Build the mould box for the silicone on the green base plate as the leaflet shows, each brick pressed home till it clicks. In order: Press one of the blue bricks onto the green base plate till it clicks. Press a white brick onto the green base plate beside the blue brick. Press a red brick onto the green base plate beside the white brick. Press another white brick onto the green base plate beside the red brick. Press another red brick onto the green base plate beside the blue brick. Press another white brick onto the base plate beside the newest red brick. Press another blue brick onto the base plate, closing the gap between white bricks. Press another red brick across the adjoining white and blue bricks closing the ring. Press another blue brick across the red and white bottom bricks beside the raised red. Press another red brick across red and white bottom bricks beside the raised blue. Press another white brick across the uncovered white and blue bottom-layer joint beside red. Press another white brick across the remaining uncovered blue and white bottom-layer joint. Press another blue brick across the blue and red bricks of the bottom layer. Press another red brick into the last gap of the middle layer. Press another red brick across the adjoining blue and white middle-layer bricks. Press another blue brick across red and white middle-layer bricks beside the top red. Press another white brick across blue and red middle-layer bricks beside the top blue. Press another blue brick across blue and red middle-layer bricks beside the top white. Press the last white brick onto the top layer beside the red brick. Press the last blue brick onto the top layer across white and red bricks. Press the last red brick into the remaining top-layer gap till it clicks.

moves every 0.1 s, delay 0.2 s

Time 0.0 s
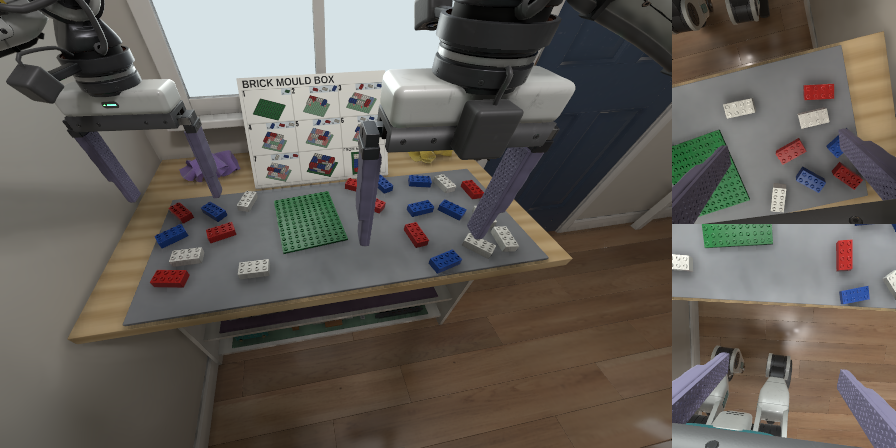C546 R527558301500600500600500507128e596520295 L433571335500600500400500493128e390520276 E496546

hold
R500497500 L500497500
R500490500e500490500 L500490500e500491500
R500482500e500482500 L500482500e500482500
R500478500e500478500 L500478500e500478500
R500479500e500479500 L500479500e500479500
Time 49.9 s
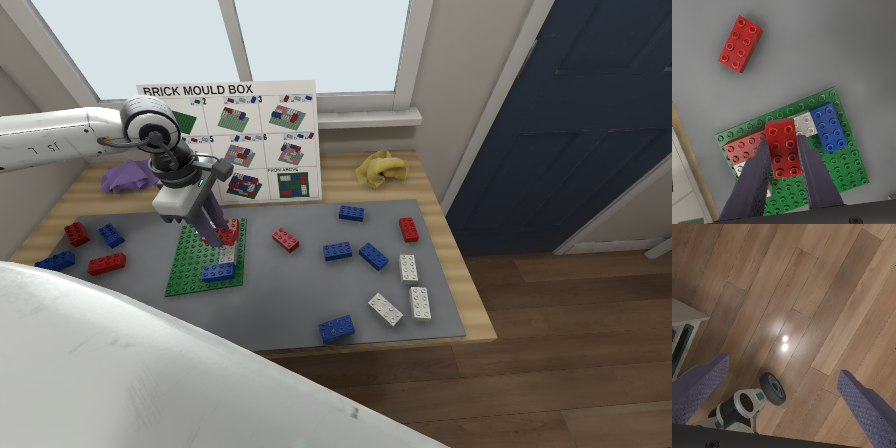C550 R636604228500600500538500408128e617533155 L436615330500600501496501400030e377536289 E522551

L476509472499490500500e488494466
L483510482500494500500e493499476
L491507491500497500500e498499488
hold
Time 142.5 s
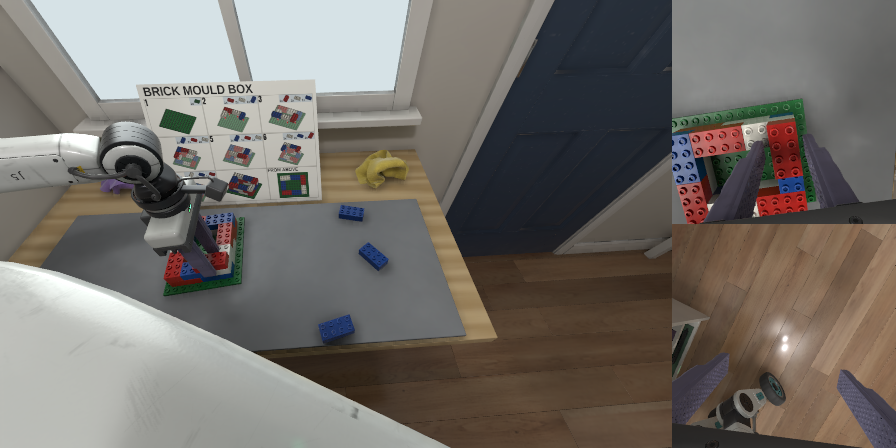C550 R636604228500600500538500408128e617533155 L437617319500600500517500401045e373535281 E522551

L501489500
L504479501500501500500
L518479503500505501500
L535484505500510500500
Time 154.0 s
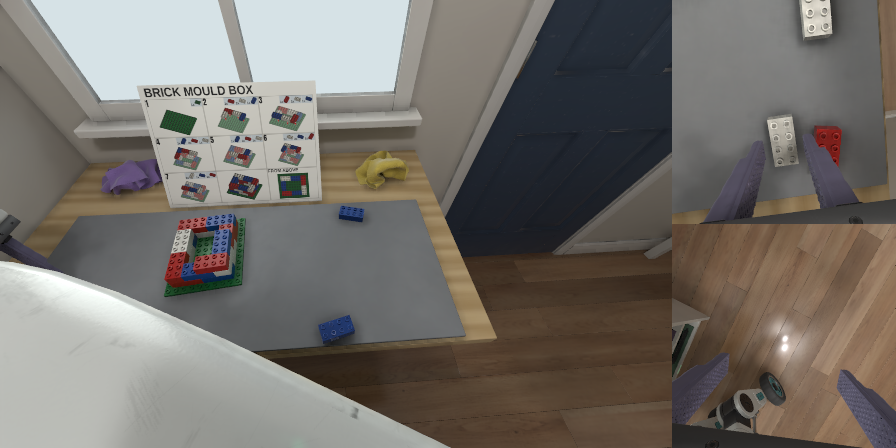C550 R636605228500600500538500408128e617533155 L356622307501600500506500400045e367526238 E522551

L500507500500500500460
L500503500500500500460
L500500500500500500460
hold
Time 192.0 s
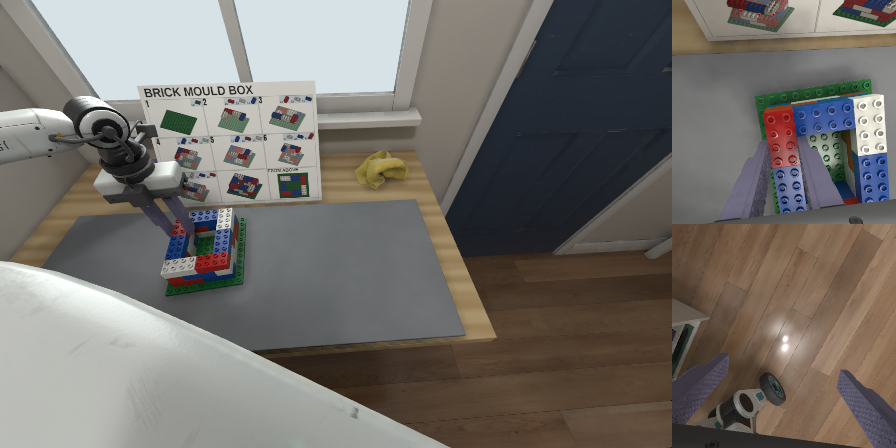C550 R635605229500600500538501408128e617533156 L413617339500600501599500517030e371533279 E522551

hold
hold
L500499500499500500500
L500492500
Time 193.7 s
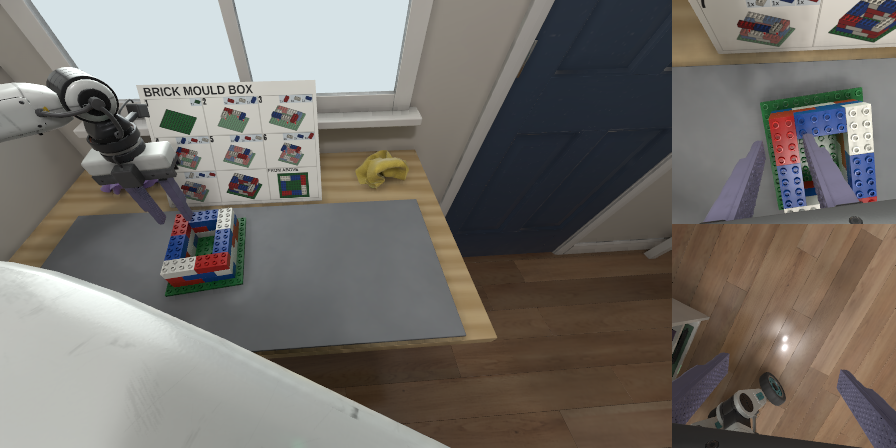C550 R636604228500600500538500408128e617533155 L413609342500600500599500517035e372533279 E522551

hold
L500501500
L500505500
L500510500
L500512499
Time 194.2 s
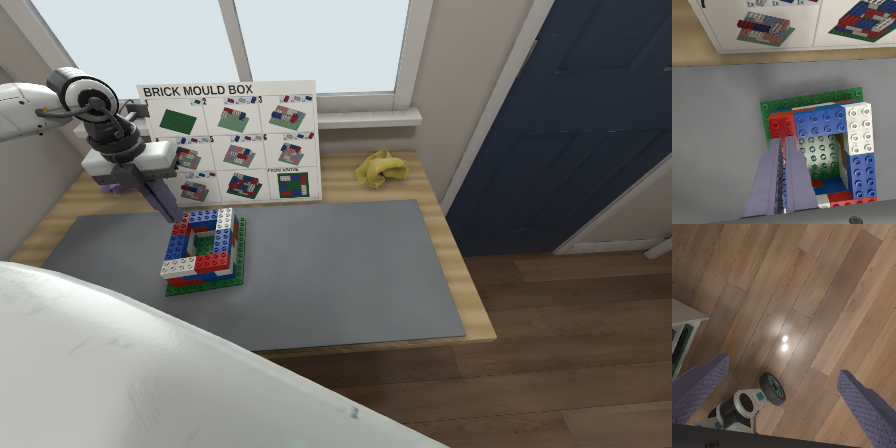C550 R636604228500600500538500408128e617533155 L413609342500600500599500517005e372533279 E522551

L501513499
L501512499
L500515499
L500516499
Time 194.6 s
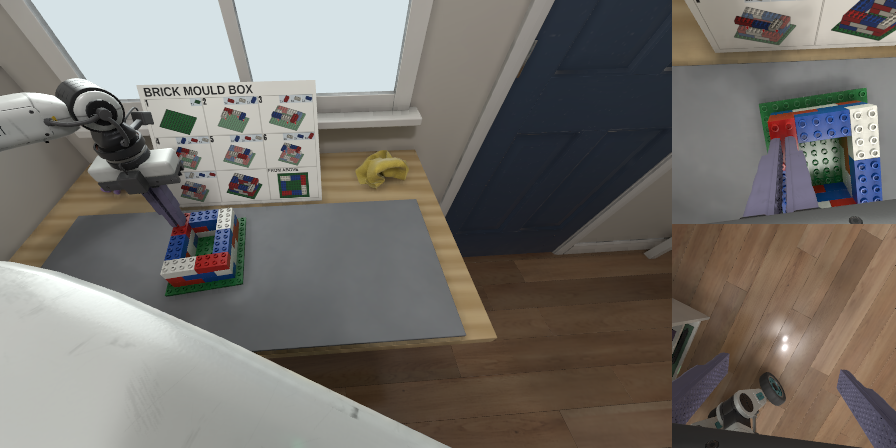C550 R636604229500600500538500408128e617533156 L412613342500600501599500517005e372533280 E522551

hold
hold
L500505499
L500494499499500500540
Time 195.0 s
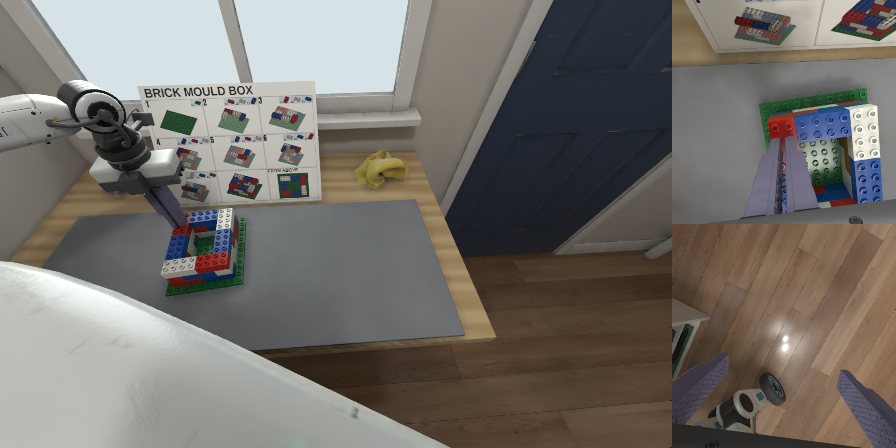C550 R635605229499600500538501408128e616533156 L412613343500600501599500517005e372533281 E522551

L500484499500500500540
L500474500501500500540
L501465499500500500540
L503458499500500500540
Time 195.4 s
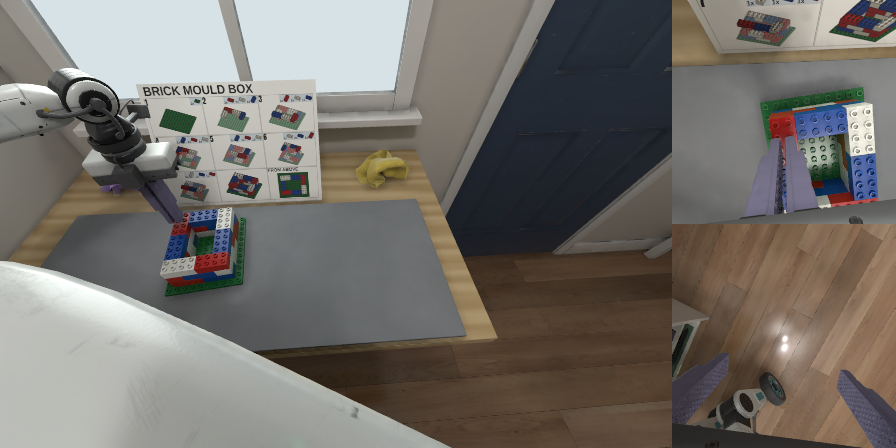C550 R636604228500600500538500408128e617533156 L413608342500600500599500517005e372533279 E522551

L506453495500500500540
L510453488500500500540
L517463477499500500540
L523477468499500500540
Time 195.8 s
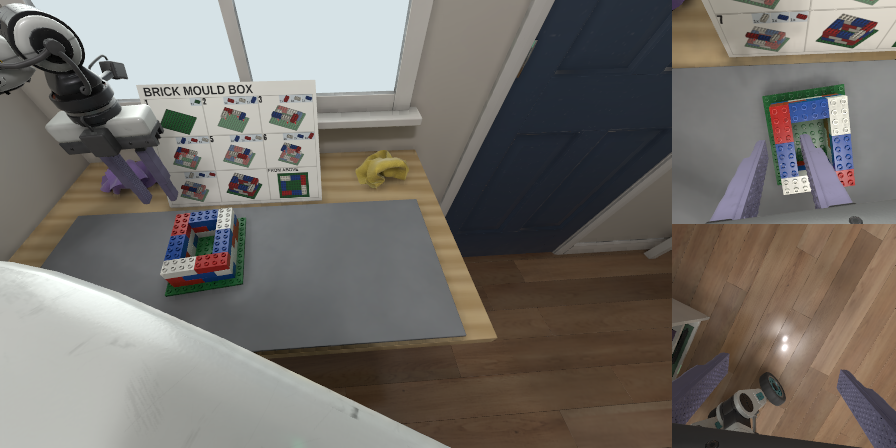C550 R636604228500600500538500408128e617533156 L414589340500600501599500517045e372532278 E522551

L526490465499500500540
L526498466499500500540e497501496
L522501472499500499528e498502498
L516502480
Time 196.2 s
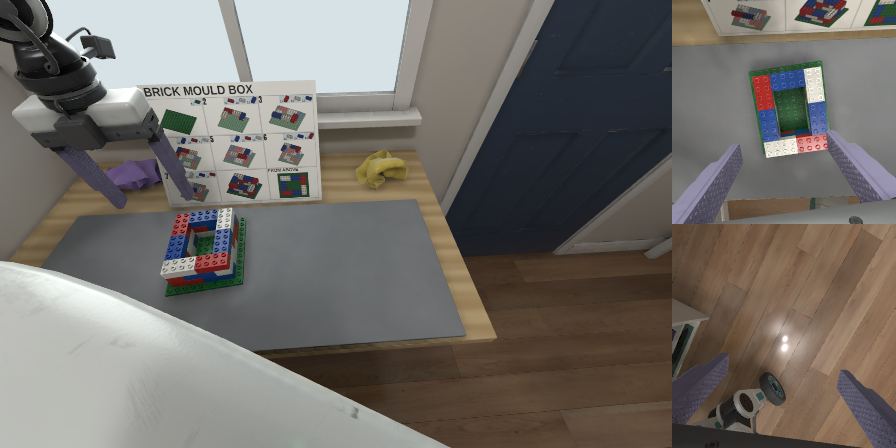C550 R636604228500600500538500408128e617533156 L424580327500600501599500517110e371531277 E522551

L508502490
L503501497499500500500
hold
L500500500
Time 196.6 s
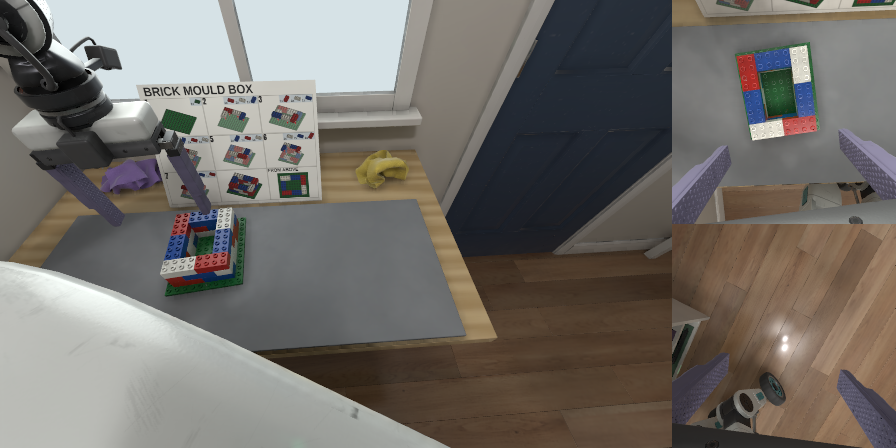C550 R636604228500600500538500408128e617533156 L430581320500600500598500517127e371531276 E522551

hold
hold
hold
hold
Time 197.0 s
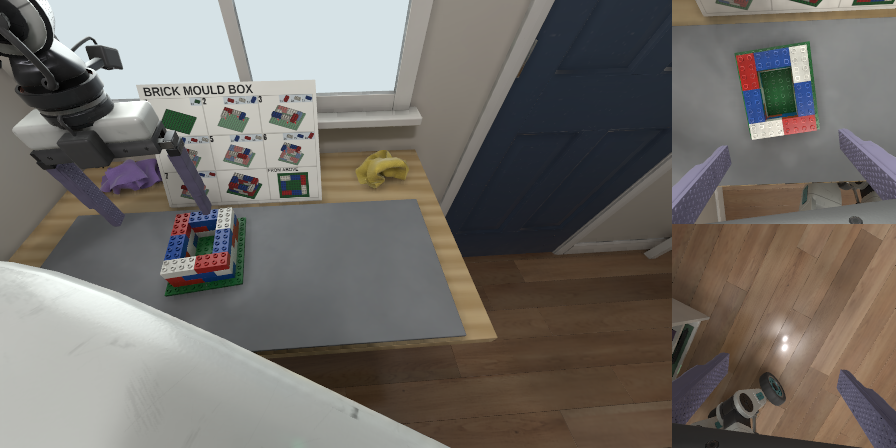C550 R636604228500600500538500408128e617533156 L430581320500600500599500517127e371531276 E522551

hold
hold
hold
hold
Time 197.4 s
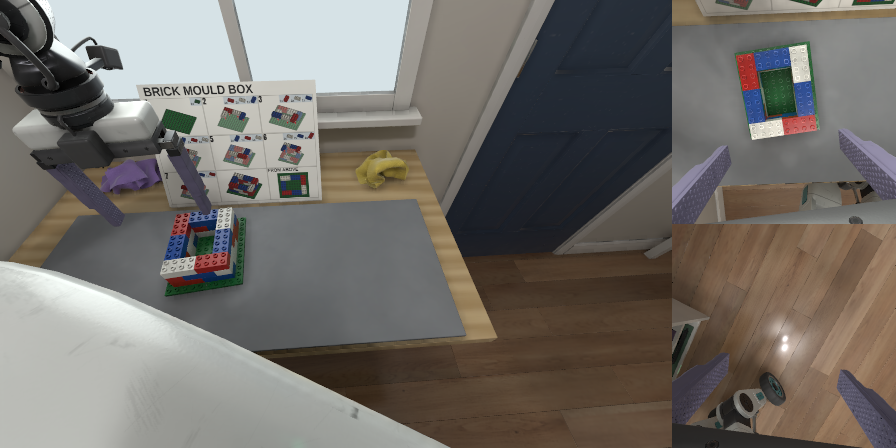C550 R636604228500600500538500408128e617533155 L430581320500600500599500517127e371531276 E522551

done
